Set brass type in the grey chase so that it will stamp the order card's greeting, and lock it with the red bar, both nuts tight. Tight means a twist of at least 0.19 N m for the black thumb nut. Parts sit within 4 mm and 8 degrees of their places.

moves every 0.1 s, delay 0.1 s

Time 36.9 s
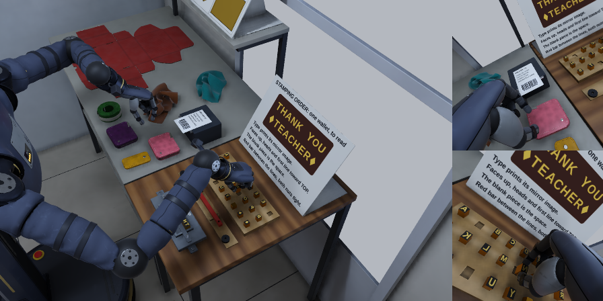C547 R511753445504600502587496549003t515533624i516558625m507544569r490540561l479540555e444723368 L436732500512597479413500450011t515472624i515435625m506456574r490460566l478461559e366706563

R460490479
R454497477m500500497r500501497l500501498
R453500476
R453500476m500500497e482494463
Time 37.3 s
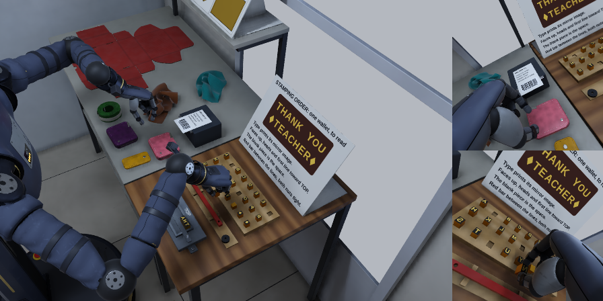C547 R495748438505600502587495549003t515533624i516558625m507544566r490540558l479540553e439723354 L436732500512597479413500450011t515472624i515435625m506456574r490460566l478461559e366706563

R453501476r499501499l500501499
R455504477
R461508480m500501499r500501499l500501499
R473512485
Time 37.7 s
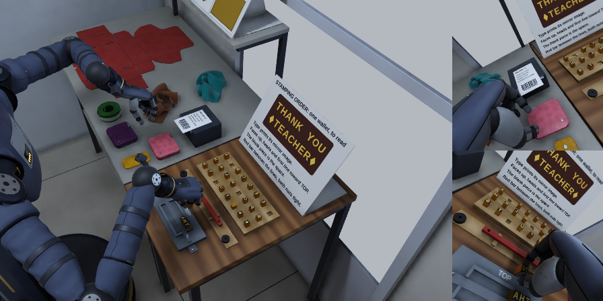C547 R473749426505600502587495549003t515533624i516558625m507544564r490542557l478541551e430721338 L436732500512597479413500450011t515472624i515435625m506456574r490460566l478461559e366706563

R489516491
R498514496t502512497r500501499
hold
hold
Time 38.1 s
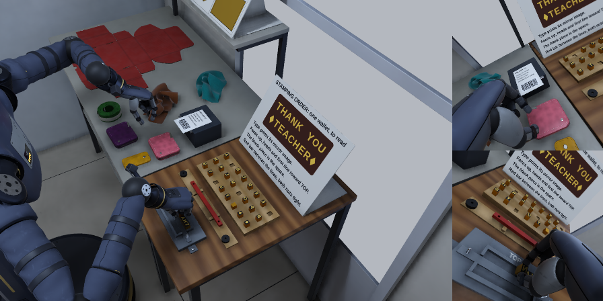C547 R468755423504600502587496549003t515533624i516558625m507545563r490542556l478542551e424720332 L436732500512597479413500450011t515472624i515435625m506456574r490460566l478461559e366706563

hold
hold
R501502499500501501500
R501504499500502502500
R501505499
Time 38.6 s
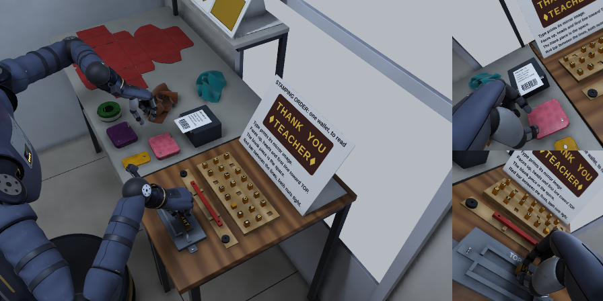C547 R468755423503600502587496549003t515533624i516558625m507545563r490543556l478542551e424720332 L436732500512597479413500450011t515472624i515435625m506456574r490460566l478461559e366706563

R502504500
R501503500
R500504500
hold
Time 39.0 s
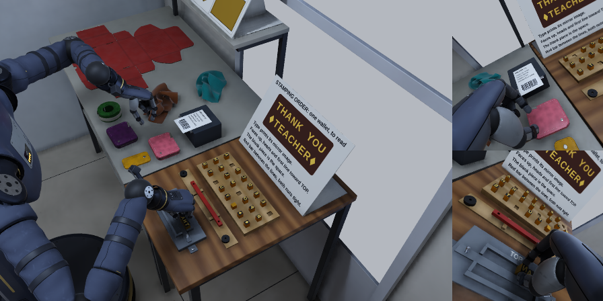C547 R469757423502600502588497548003t515533624i516558625m507545563r490543556l478542551e424720332 L436732500512597479413500450011t515472624i515435625m506456574r490460566l478461559e366706563

hold
hold
R500500500t501506498i501494498
Rt500499500i500499500
Rt500498500i500502500
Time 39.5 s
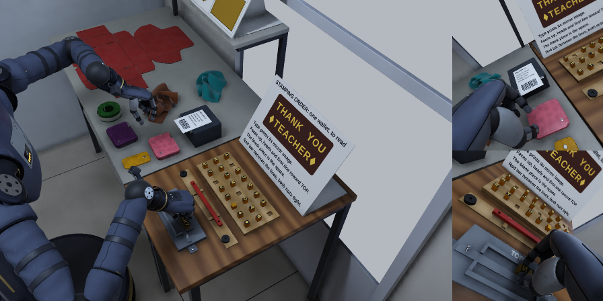C547 R469758422502600502588497548004t515533624i516558625m507545563r490543556l478542551e424721332 L436732500512597479413500450011t515472624i515435625m506456574r490460566l478461559e366706563

R500499500t500498500i500503500
R500497500t500497500i499504500
R500493500
R502486503i499503500m500500502r500499502l500499501
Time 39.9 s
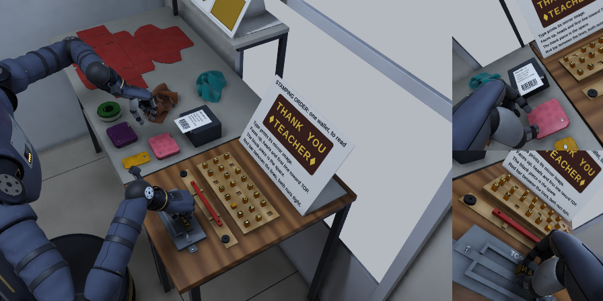C547 R469757423502600502588497548008t515530624i516561625m507545563r490543556l478542551e424721332 L436732500512597479413500450011t515472624i515435625m506456574r490460566l478461559e366706563

R505482509t500501500m500500504r500497503
R512486521t500501500i500502500m500500505r500498506l501498505
R519493533m500497505r500499504l501499504
R524497539m499498505r500500503l501498504
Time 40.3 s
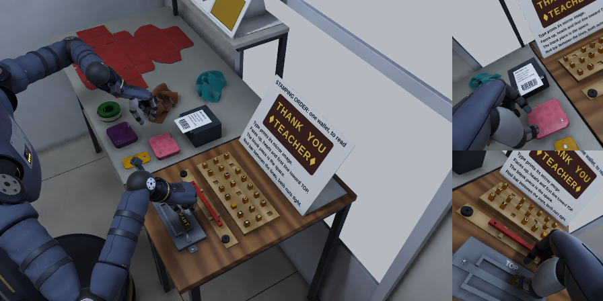C547 R472751427502600502588497548010t515529624i515564626m507545566r490540559l478540553e429722338 L436732500512597479413500450011t515472624i515435625m506456574r490460566l478461559e366706563

R525499541500499499500m499500503r500501504l500499504
R524500542m500500502l500500504e520505543
R524500542m500500502
R525500542500499499500m500500502r500500502
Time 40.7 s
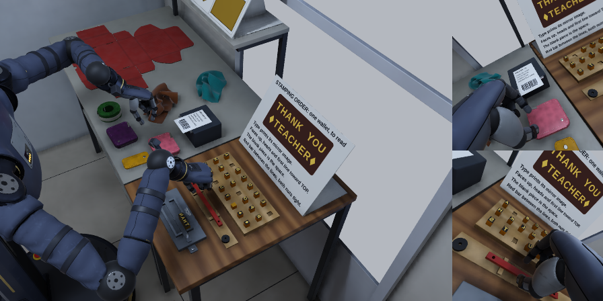C547 R481751442502600502587497549010t515529624i515565626m506543571r490541563l479539557e439726357 L436732500512597479413500450011t515472624i515435625m506456574r490460566l478461559e366706563

R525500541m500500502
R524501539m500501502r500499501
R522503536501500498500
R516508526
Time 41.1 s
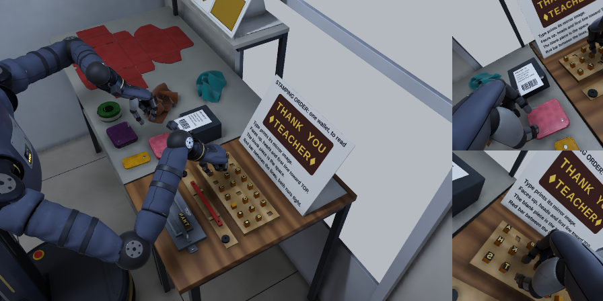C547 R493751463502600501587498550010t515529624i515565626m506543573r490541566l479539559e445726377 L436732500512597479413500450011t515472624i515435625m506456574r490460566l478461559e366706563

R510513516
R505514507
R501513502
R500511499
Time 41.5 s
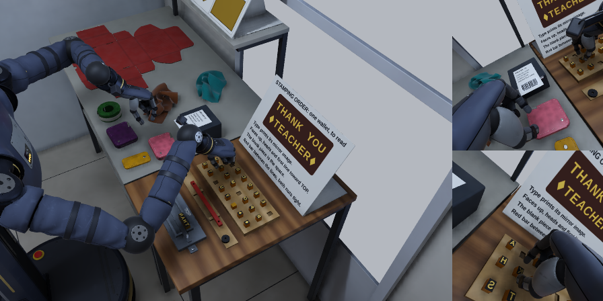C547 R499755471503600502587496550010t515529624i515565626m506544574r490540566l479539559e445726386 L436732500512597479413500450011t515472624i515435625m506456574r490460566l478461559e366706563

R500508499
hold
hold
hold
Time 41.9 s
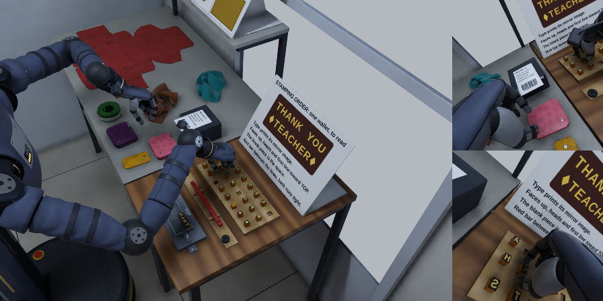C547 R499759471504600502587496550010t515529624i515565626m506544574r490540566l479539559e444728385 L436732500512597479413500450011t515472624i515435625m506456574r490460566l478461559e366706563

hold
Rt500504500i500495500
Rt500505500i500494500
Ri500494500
Rt500499500i501494500
Rt500502499i500497499
